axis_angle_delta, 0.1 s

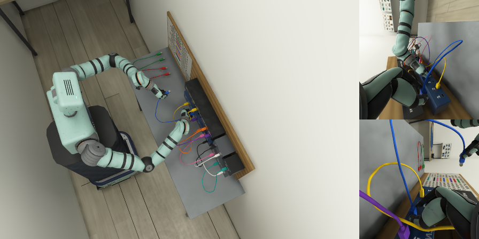R 652 -161 974, 67 4 -74, 0 100 5, 8, tips 13 24 104, 13 53 105, 6 36 59. L 545 -18 1088, 69 8 -72, -11 99 1, 4, tips 13 -27 104, 13 -49 105, 6 -38 53. Base. Camera 301 -700 2576, 16 31 -94, 91 -41 2

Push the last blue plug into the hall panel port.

right position: -2.1 0.1 2.0; rotation: 0.00 -0.96 0.26 0.1; gripper: 0.0; thumb: 0.0 1.5 -0.3; index: 0.2 -1.7 -0.4; middle: 0.0 0.0 0.1
left position: 2.0 -2.5 1.1; rotation: -0.10 0.07 -0.99 8.1; gripper: 0.0; thumb: 0.1 -1.7 -0.6; index: 0.3 1.8 -0.8; middle: 0.0 0.0 0.0
base: 0.0 0.0 0.0
